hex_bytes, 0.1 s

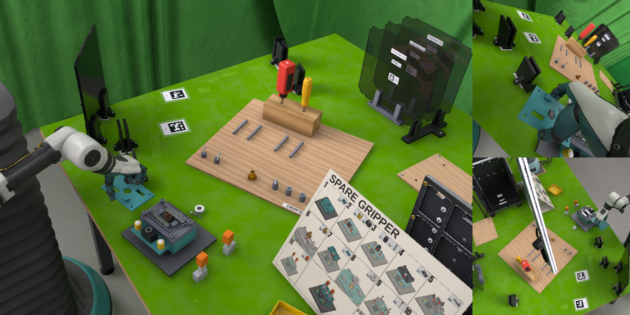R -270 985 996, 2 100 -3, 67 1 74, 73, tips 15 3 125, 23 91 125, 6 91 125, -10 43 56, -22 42 51. Base. Camera 1088, 2 66 75, 100 -3 0

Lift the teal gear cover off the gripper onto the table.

80B8038B38047D77F4642800800800800800800800800800800800800800800800800800800
